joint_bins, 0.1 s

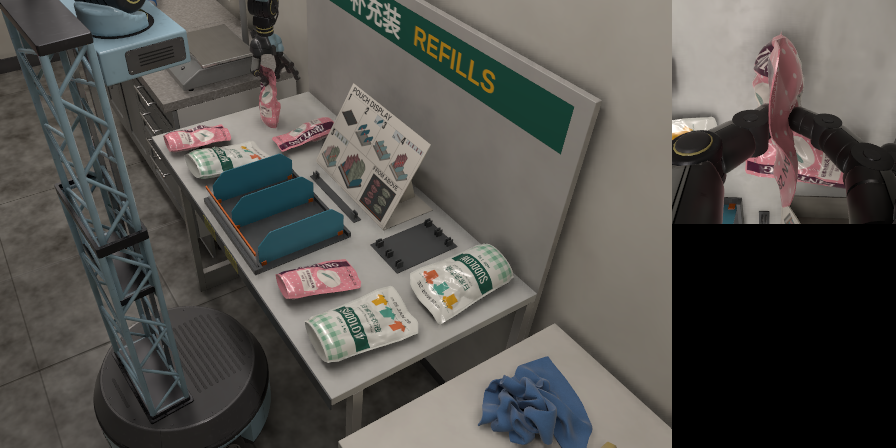R joints -34 77 -1 78 3 25 37, 669 403 178, 0 0 -100, 100 -9 0, 1, tips 0 -12 176, 30 100 174, 0 12 178, -30 100 174. Torso joints 989. Camera -361 -1431 1301, 44 61 -66, 81 -59 0

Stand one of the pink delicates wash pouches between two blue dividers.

128 128 128 128 128 128 128 1 128 128 128 128 126 129 128 128 128 128 126 129 128
